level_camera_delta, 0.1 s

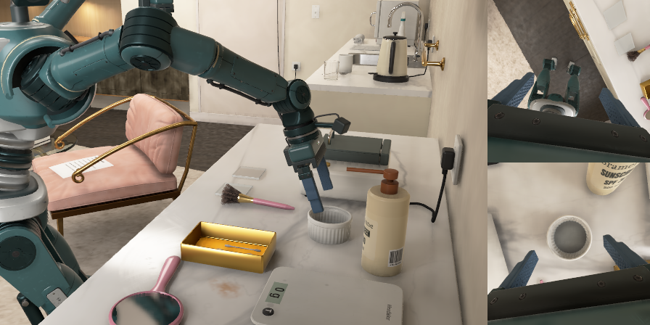R 159 412 972, 33 94 -10, -30 0 -95, 110. L -217 154 1373, 0 100 0, 46 0 -89, 110. Camera 1410, 0 33 94, 100 0 0

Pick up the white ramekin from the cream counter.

R503507499 L500500500
